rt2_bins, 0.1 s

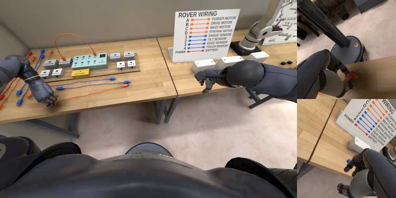R 440 -233 899, 0 -8 -100, 100 0 0, 17, tips 15 24 125, 15 69 126, 6 43 74, -10 40 66, -21 39 60. L 351 559 788, 0 0 -100, 77 63 0, 3, tips 16 -35 124, 16 -60 125, 6 -45 62, -10 -43 56, -22 -42 51. Base. Camera 118 6 1297, 51 4 -86, 8 -100 0

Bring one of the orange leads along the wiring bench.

0 128 128 128 128 128 128 209 128 128 128 128 128 128 128 128 128 128 128 128 128 128 128 126 137 128 128 128 128 253 128 128 128 128 128 128 128 128 128 128 128 128 128 128 128 128 128 128
